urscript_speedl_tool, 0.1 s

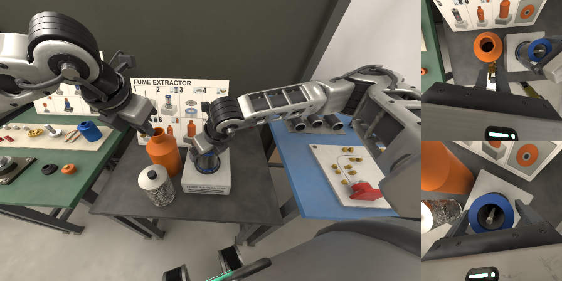R -14 370 300, -22 93 30, 81 0 59, 98. L -169 247 271, 4 94 34, 94 9 -34, 17. Base. Head -17 47. Camera 517, 0 73 69, 100 0 0

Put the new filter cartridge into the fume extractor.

speedl(in_tool([0.014, -0.001, -0.037, 0.00, 0.00, 0.00]), a=5) # right
rq_move(27) # right
speedl(in_tool([0.000, 0.000, 0.000, 0.00, 0.00, 0.00]), a=5) # left
rq_move(255) # left
set_base([0.000, 0.000, 0.00])
set_head([0.00, 0.00])
